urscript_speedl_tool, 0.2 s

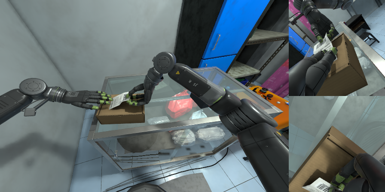R -79 311 322, -94 34 -5, 34 94 -6, 0, tips 15 40 124, 21 51 126, 4 53 125, -12 47 122, -28 49 110. L -257 375 296, 32 95 5, -93 33 -15, 30, tips 55 -104 75, 27 -144 97, 5 -153 102, -18 -145 98, -40 -123 85. Base. Head 8 32. Camera 429, -2 69 73, 100 3 0

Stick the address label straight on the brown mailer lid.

speedl(in_tool([0.000, 0.006, 0.000, 0.00, 0.00, 0.00]), a=5) # right
rq_move(255) # right
set_thumb([0.000, 0.000, 0.000]) # right
set_index([0.000, 0.000, 0.000]) # right
set_middle([0.000, 0.000, 0.000]) # right
set_ring([0.000, 0.000, 0.000]) # right
set_little([0.000, 0.000, 0.000]) # right
speedl(in_tool([-0.001, -0.005, 0.016, 0.00, 0.00, 0.00]), a=5) # left
rq_move(178) # left
set_thumb([0.000, 0.000, 0.000]) # left
set_index([0.000, 0.000, 0.000]) # left
set_middle([0.000, 0.000, 0.000]) # left
set_ring([0.000, 0.000, 0.000]) # left
set_little([0.000, 0.000, 0.000]) # left
set_base([0.000, 0.000, 0.00])
set_head([0.00, 0.00])
